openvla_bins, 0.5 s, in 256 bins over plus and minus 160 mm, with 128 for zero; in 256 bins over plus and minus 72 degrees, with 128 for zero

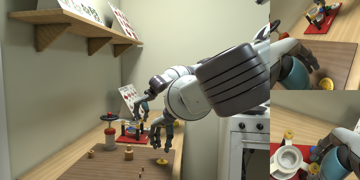R 43 178 1398, 2 99 13, -69 -8 72, 32, tips 21 32 153, 34 84 155, 9 85 155. L 120 253 1000, 0 99 11, 59 9 -80, 40, tips 21 -28 153, 34 -88 154, 9 -88 154. Base. Camera 457, -1 -99 -12

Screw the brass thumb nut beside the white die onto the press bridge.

129 128 128 127 49 118 68 128 128 128 128 128 128 128 128 128 128 128 128 128 128 128 85 128 128 128 128 128 128 128 128 128 128 128 128
